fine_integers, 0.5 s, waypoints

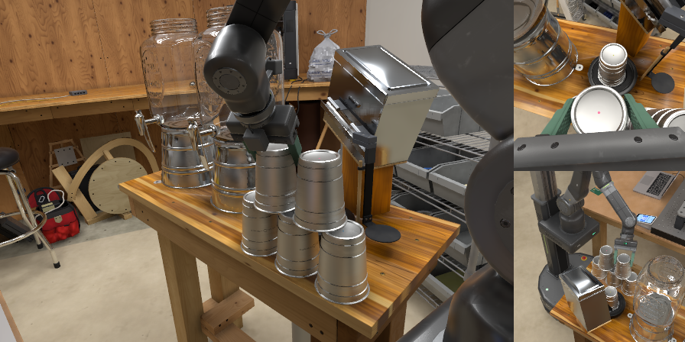R 512 -82 211, 30 -52 -80, -87 -50 0, 72. Camera 20 290 410, 78 -52 -35, -57 -82 -6
51153,-8177,21056,23456,-13605,7859,7233

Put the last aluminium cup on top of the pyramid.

51222,-8408,22070,23452,-13609,7855,8336
